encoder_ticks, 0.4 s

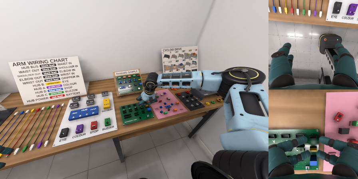R joints 109 56 -119 107 -93 68 -35, 502 -257 826, 19 -2 -98, -9 -100 0, 25, tips 19 -20 109, 19 20 109, -19 15 105, -19 -15 105. L joints 101 90 -74 125 -74 112 -52, 333 359 991, 0 0 -100, 0 -100 0, 112, tips 19 66 131, 19 -66 131, -19 -66 131, -19 66 131. Torso joints 591. Base. Camera 133 -30 1302, 72 -27 -63, -35 -94 0
3289,2684,690,3262,993,2821,1653,25,19,-20,109,19,20,109,-19,15,105,-19,-15,105,3202,3073,1202,3472,1210,3321,1459,112,19,66,131,19,-66,131,-19,-66,131,-19,66,131,591,0,0,2048

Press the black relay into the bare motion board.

3330,2708,719,3245,1033,2872,1592,25,19,-20,109,19,21,109,-19,20,108,-19,-20,109,3202,3073,1202,3472,1210,3321,1459,112,19,66,131,19,-66,131,-19,-66,131,-19,66,131,591,0,0,2048
